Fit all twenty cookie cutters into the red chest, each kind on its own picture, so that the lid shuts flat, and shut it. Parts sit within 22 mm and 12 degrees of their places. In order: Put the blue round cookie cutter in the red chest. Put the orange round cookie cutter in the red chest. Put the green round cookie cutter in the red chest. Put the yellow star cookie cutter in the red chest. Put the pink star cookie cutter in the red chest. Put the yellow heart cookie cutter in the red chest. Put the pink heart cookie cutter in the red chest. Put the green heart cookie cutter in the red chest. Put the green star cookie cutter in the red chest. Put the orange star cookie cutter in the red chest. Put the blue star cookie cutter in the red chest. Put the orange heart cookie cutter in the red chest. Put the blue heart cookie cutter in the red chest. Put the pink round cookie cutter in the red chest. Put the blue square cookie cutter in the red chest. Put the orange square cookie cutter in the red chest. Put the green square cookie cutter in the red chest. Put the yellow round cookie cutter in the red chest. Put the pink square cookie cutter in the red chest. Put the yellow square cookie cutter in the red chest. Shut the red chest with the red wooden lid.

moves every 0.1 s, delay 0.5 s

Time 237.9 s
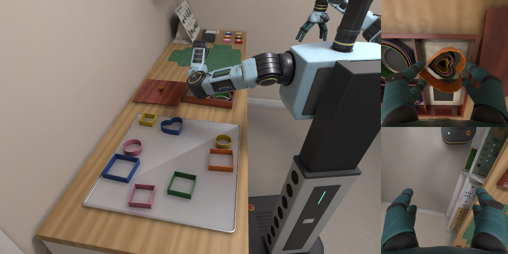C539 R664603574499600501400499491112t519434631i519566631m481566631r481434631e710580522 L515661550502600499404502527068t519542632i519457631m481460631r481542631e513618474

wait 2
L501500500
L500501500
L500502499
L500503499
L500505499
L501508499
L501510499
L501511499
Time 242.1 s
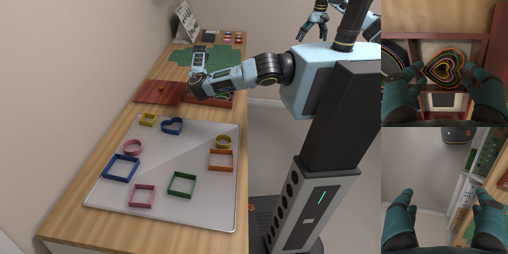C539 R664603574499600501400499491112t519434631i519566631m481566631r481434631e710580522 L515666551502600499404502528075t519546631i519454631m481457631r481545631e513619474

hold
hold
L501499499
hold
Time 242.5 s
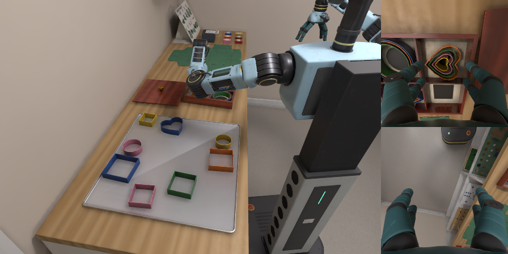C539 R664603574499600501400499491112t519434631i519566631m481566631r481434631e710580522 L515659550502600499404502527075t519546631i519454631m481454631r481546631e512617475

Lt500501500i500499500m500499500r500501500
Lt500506501i500494501m500494501r500506501
Lt500513501i500487501m500487501r500513501
Lt500515500i500483500m500483500r500517500
Lt500513499i500486499m500486499r500514499
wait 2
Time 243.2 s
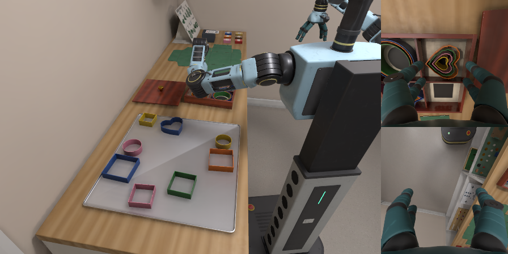C539 R664603574499600501400499491112t519434631i519566631m481566631r481434631e710580522 L515658550502600499404502527076t519546631i519454631m481454631r481546631e512617475

hold
hold
L500499498500501500500t500495500i500505500m500506500r500495500
L499499496t500489500i500511500m500512500r500489500
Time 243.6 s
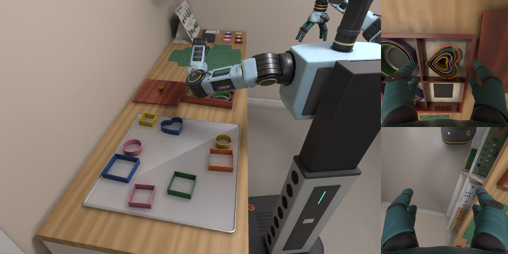C539 R664603574499600501400499491112t519434631i519566631m481566631r481434631e710580522 L515658550502600499404502527109t519563632i519437632m481438632r481562632e512617475

L497499490500503500500t500489500i500512500m500512500r500488500
L494499484500505500500t500489500i500511500m500512500r500489500
L488500474500508500500t500489500i500511500m500512500r500489500
L484500465500511500500t500489500i500511500m500512500r500489500
L479501455500514500500t500489500i500511500m500512500r500489500
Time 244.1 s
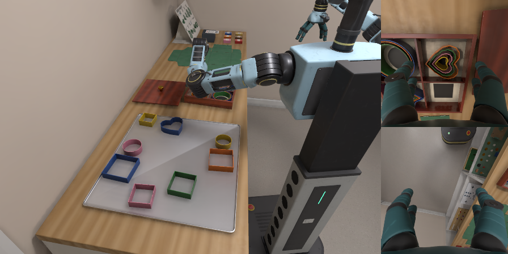C539 R664603574499600501400499491112t519434631i519566631m481566631r481434631e710580522 L515658550502600499404502528110t519563631i519437631m481437631r481563631e512617475

L476501449500516500500t500489500i500511500m500511500r500489500e478460450
L477500449500516500500t500489500i500511500m500512500r500489500
Re497500501 L481499454499516500500t500489500i500511500m500512500r500489500e488403469
L483497456499516500500t500495500i500512500m500505500r500489500
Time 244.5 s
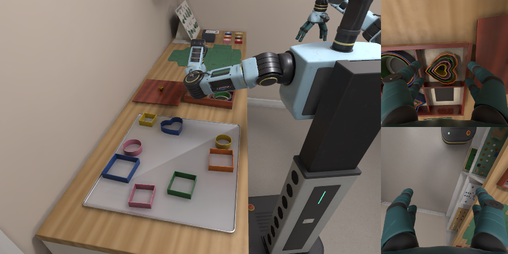C539 R664603574499600501400499491112t519434631i519566631m481566631r481434631e711580522 L512658544502600499406502534081t519548632i519451631m481452631r481549632e510615470

L480496453499516500500t500494500i500505500m500505500r500495500
L475495448500515499500t500499499m500501499
L472495444500516499500t500495499i500505499m500508499r500494499
L472496443500516500500t500498500i500503500m500503500r500497500
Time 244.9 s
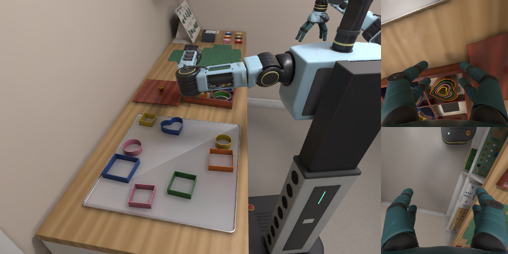C539 R664603574499600501400499491112t519434631i519566631m481566631r481434631e710580522 L504659528501600500414501551054t519534632i519464632m481466631r481536632e502601453

L473498445499517500500t500496499i500506498m500505499r500494498
L475500447499517500500t500501500i500501500m500499500r500500499
L477502450499516500500t500501500i500499500r500501500
L480505455499514500500
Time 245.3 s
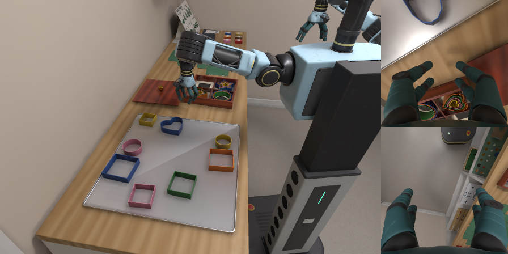C539 R665603574499600501400499491112t519434631i519566631m481566631r481434631e710580522 L497658512501600499426501567041t519528631i519471632m481471631r481529632e504569447

L484510463499511501500
L489514472500508501500
L493516482500506501500
L497515490
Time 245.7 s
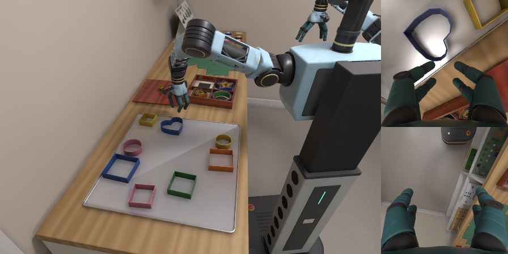C539 R664603574499600501400499491112t519434631i519566631m481566631r481434631e710580522 L487658494501600499441501580034t519526631i519475631m481475631r481525630e509558437

L499510495
L500505498
L501502499
hold
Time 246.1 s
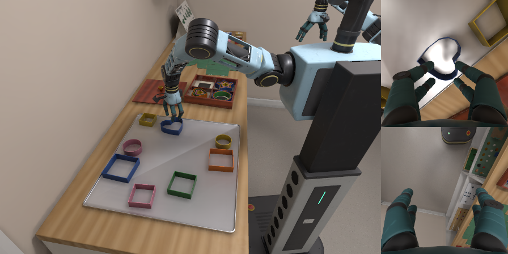C539 R664603574499600501400499491112t519434631i519566631m481566631r481434631e710580522 L482662482500600499451501587036t519526631i519474631m481474631r481527631e511557432

hold
L501499499
hold
hold
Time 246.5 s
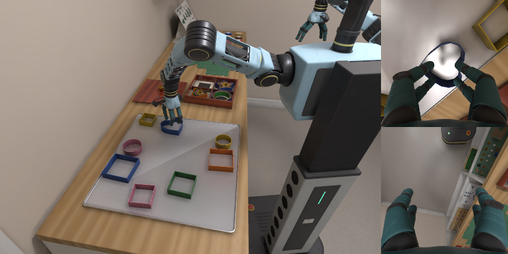C539 R664603574499600501400499491112t519434631i519566631m481566631r481434631e710580522 L481666480500600498453501588036t519526631i519474631m481474631r481527631e510558432

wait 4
L501501498
L501503498
L501506498
L501508499
L501510499
L502510499500500500500
L502508499
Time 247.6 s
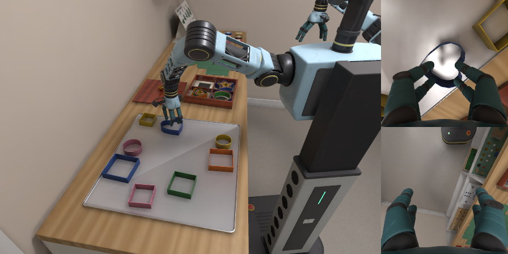C539 R664603574499600501400499491112t519434631i519566631m481566631r481434631e710580522 L481666480500600498453501588036t519526631i519474631m481474631r481527631e510558433

L501505499t500506500i500494500m500493500r500506500
Lt500508500i500492500m500492500r500508500
hold
L501500499
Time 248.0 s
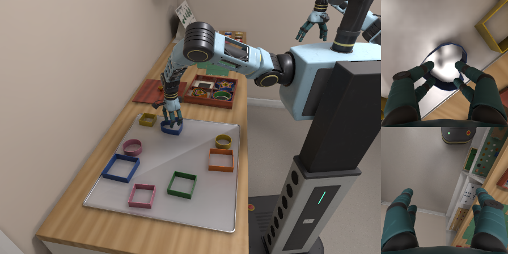C539 R664603574499600501400499491112t519434631i519566631m481566631r481434631e710580522 L481669480500600498453502588036t519526631i519474631m481474631r481527631e509560433

Lt500504500i500495500m500495500r500505500
Li500494500m500494500
Lt500504501i500493501m500493501r500506501
Lt500505501
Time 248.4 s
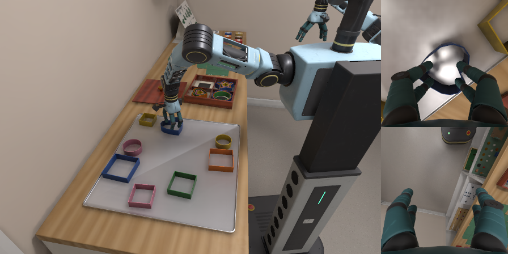C539 R664603574499600501400499491112t519434631i519566631m481566631r481434631e710580522 L481671480500600498453502588045t519531631i519470631m481470631r481530631e508561434

Li500492501m500492502r500507501
Lt500506500i500491500m500491501r500508500
Li500490500m500490501
Lt499507500m500489500r500509500
Li500489500r500510500
Lt499508500i500488500m500488500
Lt499509501m500487501r500511501
Li500487501m500486501r500512501
Lt499510501i500486501
Li500485501m500485500r500513500
Lm500484500r500514500
Lt499511500i500484500m500483500
Li500483500m500482500r500515500
Lt499512500i500482500r500516500
Lm500481500r500517500
Lt499513500i500481500m500480499
Li500480500r500518499
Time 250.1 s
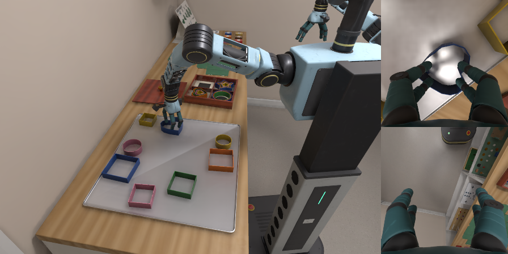C539 R664603574499600501400499491112t519434631i519566631m481566631r481434631e710580522 L481671480500600498453502588046t519532631i519469631m481469631r481531631e508561434

Lt499514500i500479500m500479499r500519499
Lm500478499
Lt499515499i500478499m500477499r500520499
Li500477499r500521499
Lt499516500m500476499
Li500476499m500475499r500522499
Lt499517500i500475499r500523499
Li500474499m500474498
Lt499518500m500473498r500524499
Li500473499m500472498r500525499
Lt499519500i500472498
Lm500471498r500526499
Li500471498m500470498r500527499
Lt499520500i500470498
Li500469498m500469497r500528499
Lt499521499i500469497m500468496r500529498
Li500468497m500467497
Lt499522499i500467497m500467496r500530498
Lm500466496r500531498
Lt499523499i500466496m500465496r500531497
Li500465496r500532497
Lt499524499m500464496
Li500464496m500463496r500533497
Li500463496m500462495r500534497
Lt499525498i500462495r500534496
Lm500461494r500535496
Lt499526498i500461495r500536496
Li500461494m500460494
Lt499527498i500460494m500459493r500537495
Li500459494r500538495
Lt498528498m500458493
Lt498528497i500458493m500457492r500539494
L501499499t498529497i500457493r500540494
L501497499m500456492
L501493499t498530497i500456492m500455491r500541493
L501489499
L501487499i500455492m500454491r500542493
L501489499t498531497r500543493
L501492499t498531496i500454491r500543492
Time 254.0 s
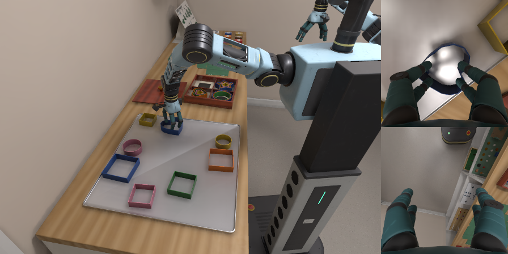C539 R664603574499600501400499491112t519434631i519566631m481566631r481434631e710580522 L481671480500600498453502588046t519532631i519469631m481469631r481531631e508561434

Lt498532496m500453490r500544492
hold
Lt498533496i500453490
Lr500545491
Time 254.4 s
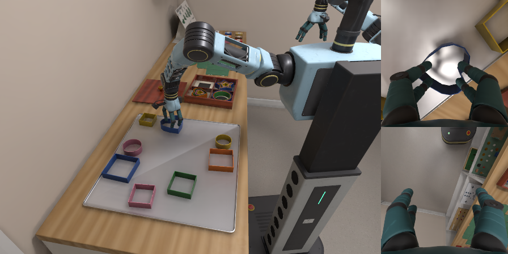C539 R664603574499600501400499491112t519434631i519566631m481566631r481434631e710580522 L481668480500600498453502588046t519532631i519469631m481469631r481531631e509559433

hold
Lr500546491
L501497500
L501494500r500546490
L502488500
L502483500
L502477500500499500500t498534496
L503475502
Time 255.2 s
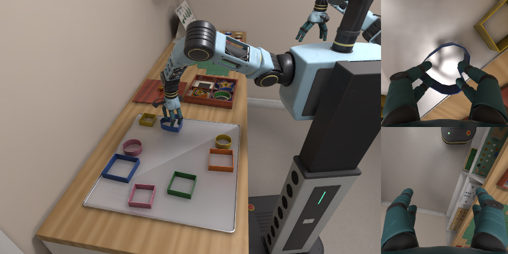C539 R664603574499600501400499491112t519434631i519566631m481566631r481434631e710580522 L481667480500600498453502588046t519532631i519469631m481469631r481531631e510558433

L505478508500497500500
L509485516500495500500
L513492525500491500500e495504509
L517497534500488500500
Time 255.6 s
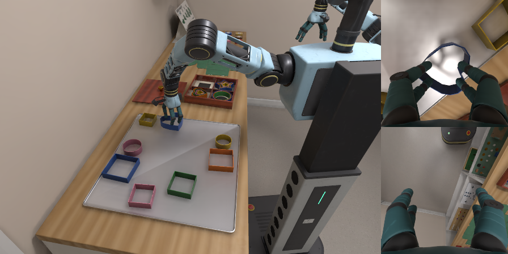C539 R664603574499600501400500491112t519434631i519566631m481566631r481434631e710580522 L481663480500600498453502588046t519532631i519469631m481469631r481531631e511557432

L521499542500486500500
L524499547500484500500
L526499550501483500500
L526499551501483500500
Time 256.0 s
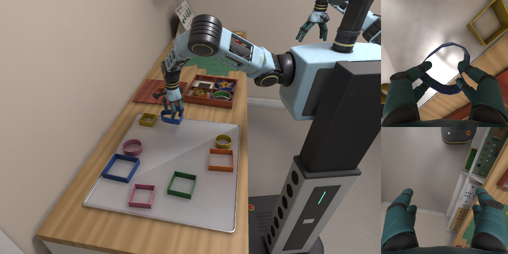C539 R664603574499600501400499491112t519434631i519566631m481566631r481434631e710580522 L483656483500600498450501587046t519532631i519469631m481469631r481531631e513554431

L526499551501483499500
L526499551501483499500
L524499548501484500500
L521499544501485500500t497534495e489540526
